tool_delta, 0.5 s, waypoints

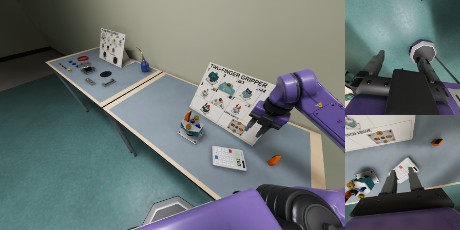R 330 390 266, -1 100 0, 73 1 -69, 32. L -554 284 133, 0 100 0, 97 0 26, 94. Base. Head -15 48. Camera 1359, 0 74 67, 100 0 0

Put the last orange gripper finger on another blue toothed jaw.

R533616560500500429500 L500500500 B500500500
